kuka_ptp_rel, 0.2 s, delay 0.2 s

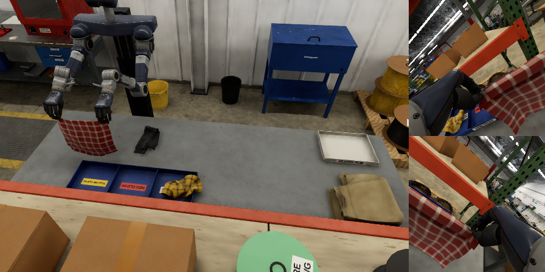R joints 8 67 -36 72 10 -76 30, 712 -95 291, 36 -1 -93, 93 -1 36, 0, tips 16 46 122, 22 54 126, 4 53 124, -13 48 122, -27 50 109. L joints -1 60 -10 74 0 -76 9, 714 143 290, 36 0 -93, -93 1 -36, 0, tips 21 -45 122, 20 -57 126, 5 -52 123, -13 -49 122, -27 -51 109. Torso joints 592. Base. Camera 1684 790 1183, -71 -9 -70, -11 99 -2

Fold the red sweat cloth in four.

R: PTP_REL {A1 0.28, A2 -1.02, A3 -0.23, A4 1.29, A5 -0.42, A6 -0.27, A7 0.28}
L: PTP_REL {A1 0.05, A2 -1.14, A3 -0.09, A4 1.29, A5 -0.15, A6 -0.15, A7 0.10}
